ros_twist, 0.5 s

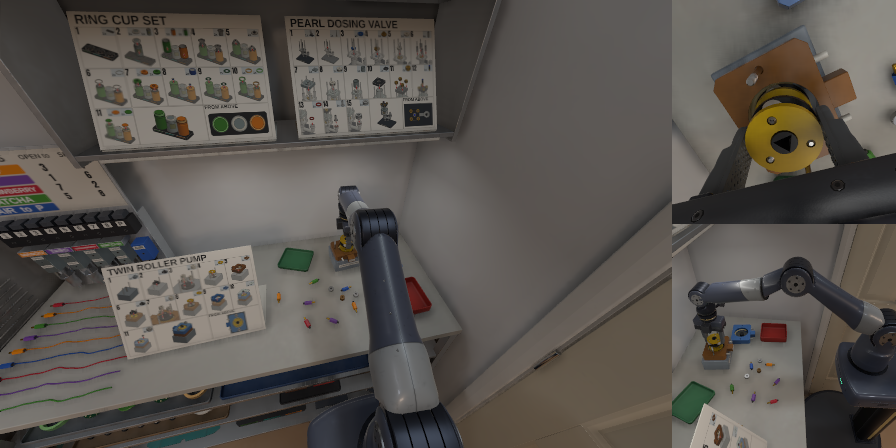R 710 -56 122, -1 -1 -100, -100 7 1, 58. Base. Camera 26 136 774, 77 -16 -62, -20 -98 0

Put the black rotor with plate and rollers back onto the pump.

twist: {linear: {x: 0.000, y: 0.000, z: -0.025}, angular: {x: 0.00, y: 0.00, z: 0.00}}
gripper: {position: 0.049}
cmd_vel: {linear: {x: 0.000, y: 0.000}, angular: {z: 0.000}}
